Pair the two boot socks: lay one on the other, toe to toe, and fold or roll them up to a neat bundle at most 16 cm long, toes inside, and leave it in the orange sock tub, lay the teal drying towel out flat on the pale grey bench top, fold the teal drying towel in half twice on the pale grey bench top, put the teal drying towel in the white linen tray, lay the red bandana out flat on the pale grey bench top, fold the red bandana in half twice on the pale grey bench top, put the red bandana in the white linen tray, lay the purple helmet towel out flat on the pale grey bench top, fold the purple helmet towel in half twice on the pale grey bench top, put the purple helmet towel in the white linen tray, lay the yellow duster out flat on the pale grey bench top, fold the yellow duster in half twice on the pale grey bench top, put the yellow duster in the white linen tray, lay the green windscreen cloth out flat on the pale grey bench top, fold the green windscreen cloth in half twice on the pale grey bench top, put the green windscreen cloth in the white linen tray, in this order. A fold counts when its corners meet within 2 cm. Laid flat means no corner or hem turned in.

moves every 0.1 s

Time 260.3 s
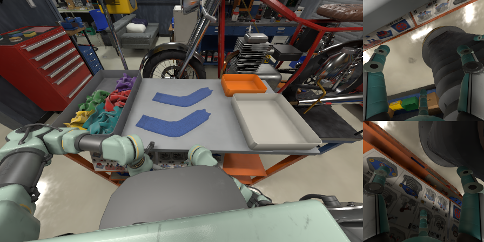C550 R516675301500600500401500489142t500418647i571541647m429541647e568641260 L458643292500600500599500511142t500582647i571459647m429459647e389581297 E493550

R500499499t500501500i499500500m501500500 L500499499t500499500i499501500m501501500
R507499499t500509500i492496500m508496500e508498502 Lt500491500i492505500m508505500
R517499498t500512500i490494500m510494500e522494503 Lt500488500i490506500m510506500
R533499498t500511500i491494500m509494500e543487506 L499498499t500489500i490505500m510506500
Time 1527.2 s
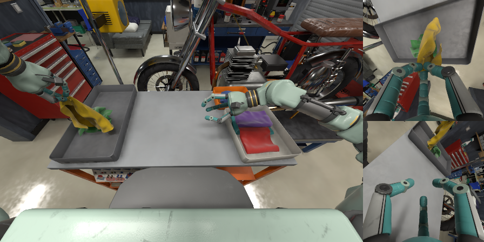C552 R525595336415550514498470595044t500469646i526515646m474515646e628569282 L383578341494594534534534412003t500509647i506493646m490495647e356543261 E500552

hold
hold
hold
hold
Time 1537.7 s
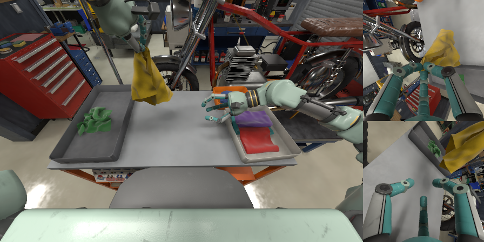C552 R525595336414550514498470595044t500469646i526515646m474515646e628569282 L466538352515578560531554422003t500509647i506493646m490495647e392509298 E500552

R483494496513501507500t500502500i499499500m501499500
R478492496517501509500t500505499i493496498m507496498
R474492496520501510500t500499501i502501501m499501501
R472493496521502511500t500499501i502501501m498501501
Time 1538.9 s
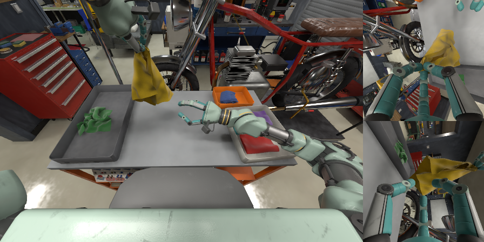C552 R498591337406502535521421558041t500471647i525514646m475514647e614597283 L466538352515578560531554422003t500509647i506493646m490495647e392509298 E500552

R462499503518502509500
R460500504513501507500
R459500507508501504500
R459501509
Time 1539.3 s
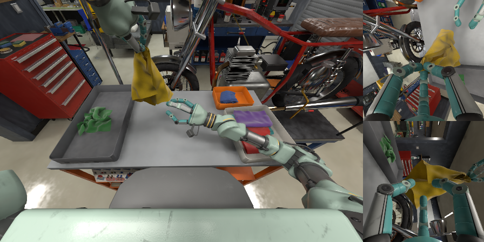C552 R485591339407487536529414543041t500471647i525514646m475514647e601609286 L466538352515578560531554422003t500509647i506493646m490495647e392509298 E500552

R465502508
R473502506
R484501503
hold
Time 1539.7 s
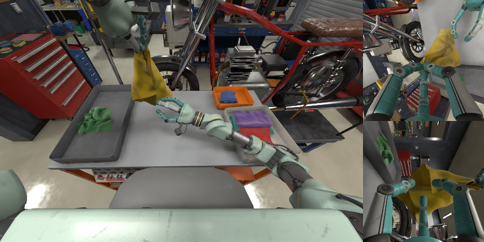C552 R476592341408486536529414542041t500471647i525514646m475514647e591615288 L466538352515578560531554422003t500509647i506493646m490495647e393509298 E500552

hold
hold
hold
hold
R497498500
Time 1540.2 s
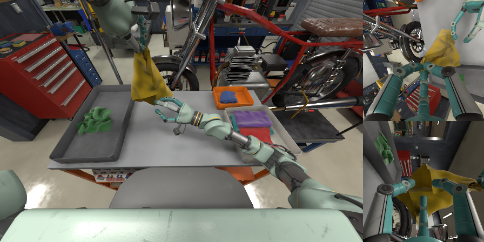C552 R475592342408486536529414542041t500471647i525514646m475514647e590615288 L466538352515578560531554422003t500509647i506493646m490495647e392509298 E500552

R494498502
R490498504
R487498506
R486498507
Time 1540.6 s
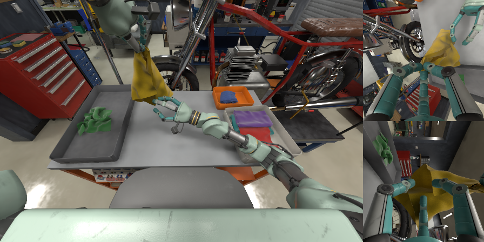C552 R472592343408486536529414542041t500471647i525514646m475514647e587616290 L466538352515578560531554422003t500509647i506493646m490495647e392509298 E500552

R485496508
R488492507
R491489506
R496488503
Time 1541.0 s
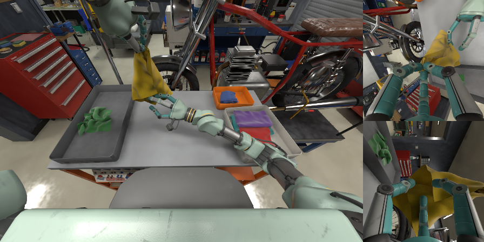C552 R468590346408486536529414542041t500471647i525514646m475514647e583615293 L466538352515578560531554422003t500509647i506493646m490495647e393509298 E500552

R498489501
hold
R500495499
hold
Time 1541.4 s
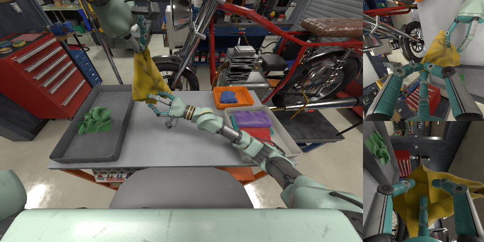C552 R467588347408486536529414542041t500471647i525514646m475514647e581615294 L466538352515578560531554422003t500509647i506493646m490495647e393509298 E500552

hold
hold
hold
hold
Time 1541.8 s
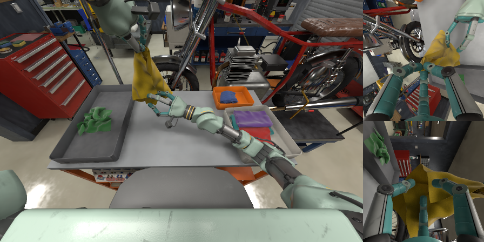C552 R467588347408486536529414542041t500471647i525514646m475514647e581615294 L466538352515578560531554422003t500509647i506493646m490495647e393509298 E500552

hold
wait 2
R500493498
R500488498
R500484498
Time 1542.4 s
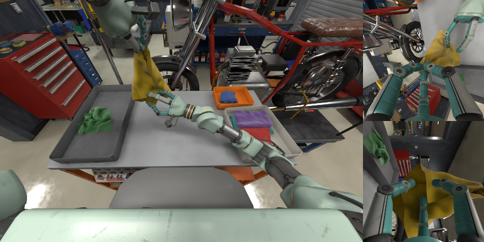C552 R467587347408486536529414542041t500471647i525514646m475514647e581615294 L466538352515578560531554422003t500509647i506493646m490495647e392509298 E500552

R500483497
R500483497
R500484496
R500488496
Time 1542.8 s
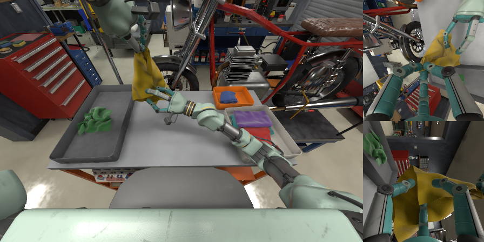C552 R467581346408487536529414542041t500471647i525514646m475514647e579615294 L466538352515578560531554422003t500509647i506493646m490495647e393509298 E500552

hold
hold
hold
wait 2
R502499500t500506500i496498500m504498500
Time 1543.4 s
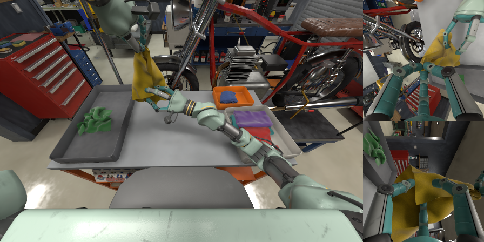C552 R467580346408486536529414542041t500471647i525514646m475514647e579615295 L466538352515578560531554422003t500509647i506493646m490495647e393509298 E500552

R503499502
R505499503t500506500i496497500m504498500
R505499504t500505500i496497500m504497500
Ri496497500m504498500
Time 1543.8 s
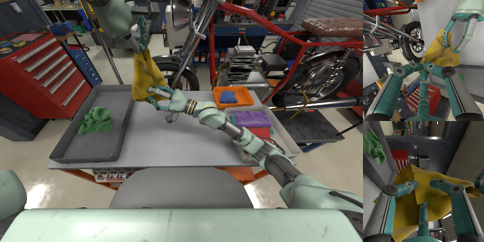C552 R468581347408486536529414542030t500478647i520512647m480512647e580614295 L466538352515578560531554422003t500509647i506493646m490495647e393509298 E500552

R502499501t500502499i499499499m501499499
Rt500508497i492495496m509495496
Rt500513494i485492492m515491492
Rt500515493i482490490m518490490
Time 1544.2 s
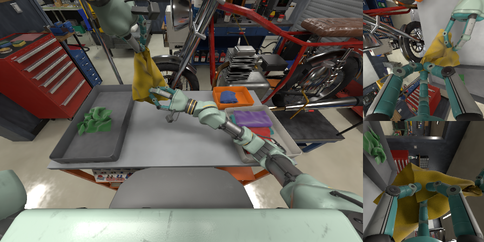C552 R469581348408486536529414542005t500489643i509505642m491505642e581613296 L466538352515578560531554422003t500509647i506493646m490495647e393509298 E500552

Rt500510495i487493493m512493493
Ri492496496m508496496
R501498500
R502499501t500506498i492496496
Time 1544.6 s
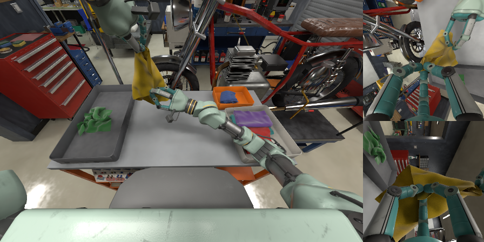C552 R469581348408486536529414542001t500491642i508504641m492503641e581613296 L466538352515578560531554422003t500509647i506493646m490495647e392509298 E500552

R503499501i491495496m509496496
R503499501t500507497
R503499501t500508497i490494495m510495495
R502499502t500508496m511495494
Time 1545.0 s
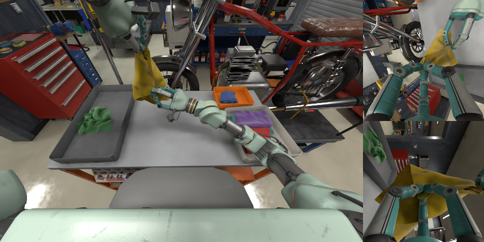C552 R470581349408486536529414542001t500491643i507504642m492503642e582612296 L466538352515578560531554422003t500509647i506493646m490495647e392509298 E500552

Rt500509496i490494494
Ri489494493m512494493
hold
Rt500509495i489493493
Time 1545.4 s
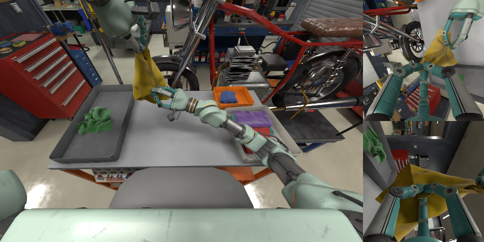C552 R470581349408486536529414542001t500492644i507504643m492504643e583611297 L466538352515578560531554422003t500509647i506493646m490495647e392509298 E500552

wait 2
Rt500506500i496497500m505498500
hold
Ri496498500m505498500
Ri495497498m506496498
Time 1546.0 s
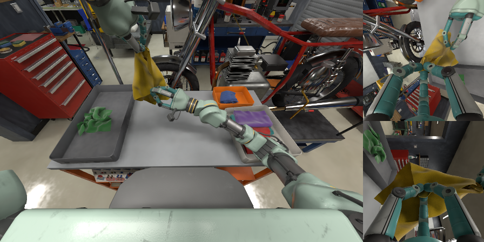C552 R470581349408486536529414542001t500493646i508504645m492505646e583611297 L466538352515578560531554422003t500509647i506493646m490495647e392509298 E500552

hold
Ri495497498
hold
hold
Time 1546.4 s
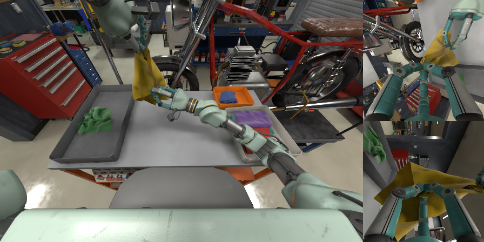C552 R470581349408486536529414542001t500493646i507504645m491505646e583611297 L466538352515578560531554422003t500509647i506493646m490495647e392509298 E500552

hold
hold
hold
hold
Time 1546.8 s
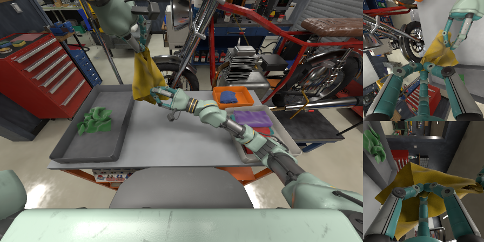C552 R470581349408486536529414542001t500493646i507504645m491505646e583611297 L466538352515578560531554422003t500509647i506493646m490495647e392509298 E500552

hold
hold
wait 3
R506494498501500497500 L499499499
R512488499502501493500 L497499499502502499500
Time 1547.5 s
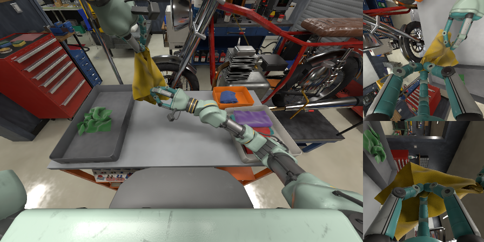C552 R470581349408487536529414542001t500493646i507504645m491505646e583611297 L466538352515578560531554422003t500509647i506493646m490495647e392509298 E500552

R520480499503502487500 L495500499503503497500
R525474499504502482500 L494502499505505496500
R527471499504503479500 L493503498505505495500
R528469500505503478500 L493504498506506495500
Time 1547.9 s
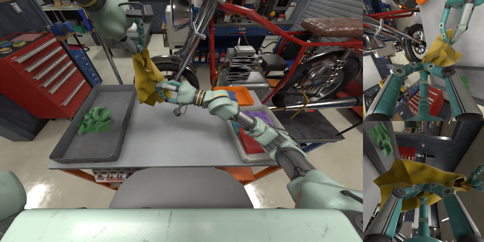C552 R476576349407499537517409539001t500493646i507504645m491505646e590602301 L465538352520576562530556423003t500509647i506493646m490495647e388514297 E500552

R527469500504503479500 L494505498506506495500
R526469500505502479500 L495506498506506495500
R527467500504502479500 L496507498506506495500
R527466500505502478500 L497508498506506495500
